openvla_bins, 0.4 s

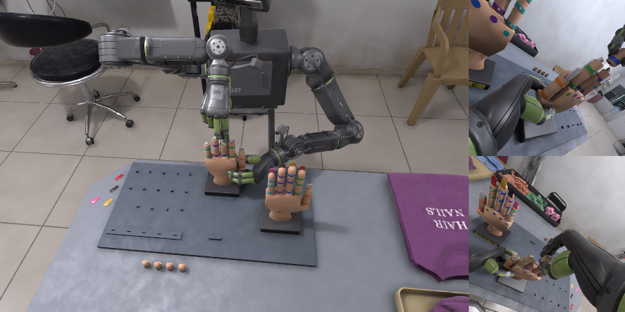R -32 -70 862, 1 72 69, -10 69 -72, 11, tips 14 32 124, 23 56 125, 6 60 126, -10 43 56, -22 42 51. L -6 43 987, -98 4 21, 11 -74 66, 22, tips 15 -29 124, 24 -66 126, 7 -66 125, -11 -43 56, -22 -41 51. Base. Camera 871, -4 -66 -75

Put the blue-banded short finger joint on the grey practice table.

128 127 127 128 128 128 0 128 126 129 128 129 128 128 130 129 128 128 128 128 128 128 128 128 128 128 128 128 18 128 128 128 128 128 128 128 128 128 128 128 128 128 128 128 128 128 128
